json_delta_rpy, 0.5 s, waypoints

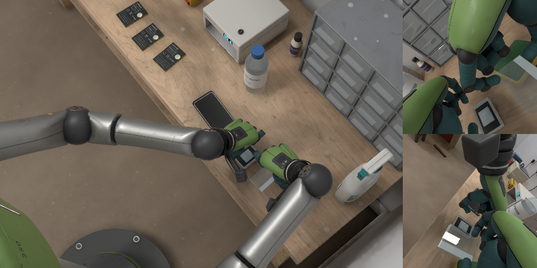R 635 -153 891, 1 0 -100, -3 100 0, 24, tips 16 20 107, 17 73 107, 6 44 64, -10 42 57, -22 41 52. L 635 -55 855, 1 0 -100, -100 1 -1, 21, tips 16 -22 107, 17 -72 108, 6 -44 69, -10 -41 61, -22 -40 55. Camera 342 -357 2104, 17 31 -94, 79 -61 -6

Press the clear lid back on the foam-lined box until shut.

{"right": {"position": {"x": 19.7, "y": 75.8, "z": -31.4}, "rotation": {"roll": -0.1, "pitch": -0.3, "yaw": -1.7}, "grip": 0.09, "thumb": {"thumb_x": -0.6, "thumb_y": 3.3, "thumb_z": -1.0}, "index": {"index_x": 0.5, "index_y": -4.1, "index_z": -1.3}, "middle": {"middle_x": 0.0, "middle_y": 0.0, "middle_z": 0.1}, "ring": {"ring_x": -0.1, "ring_y": 0.0, "ring_z": -0.1}, "little": {"little_x": 0.4, "little_y": 0.0, "little_z": 0.0}}, "left": {"position": {"x": -28.7, "y": 88.1, "z": 60.8}, "rotation": {"roll": 0.0, "pitch": 0.2, "yaw": 0.0}, "grip": 0.21, "thumb": {"thumb_x": 0.9, "thumb_y": -1.1, "thumb_z": -0.4}, "index": {"index_x": 0.0, "index_y": 0.1, "index_z": -0.2}, "middle": {"middle_x": 0.0, "middle_y": 0.0, "middle_z": 5.0}, "ring": {"ring_x": -0.3, "ring_y": -0.2, "ring_z": 4.0}, "little": {"little_x": 0.0, "little_y": 0.0, "little_z": 2.0}}}
